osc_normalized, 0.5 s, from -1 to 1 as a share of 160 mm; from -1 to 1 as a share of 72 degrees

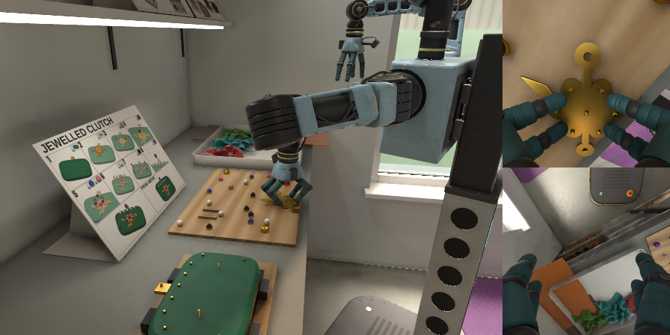R 365 -249 327, 0 0 -100, 0 100 0, 112, tips 19 -66 131, 19 66 131, -19 66 131, -19 -66 131. L 323 221 8, 0 0 -100, -50 -86 0, 38, tips 19 28 113, 19 -27 112, -19 -28 113, -19 27 112. Base. Camera -167 1001 476, 58 -73 -36, -78 -62 0

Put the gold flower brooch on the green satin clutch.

[0.000, 0.000, 0.000, 0.000, 0.000, 0.000, -1.00, 0.000, 0.000, 0.000, 0.000, 0.000, 0.000, 0.000, 0.000, 0.000, 0.000, 0.000, 0.000, -0.037, -0.067, -0.007, 0.001, 0.000, 0.242, 0.59, 0.000, 0.000, 0.000, 0.000, 0.000, 0.000, 0.000, 0.000, 0.000, 0.000, 0.000, 0.000, 0.000, 0.000, 0.000]
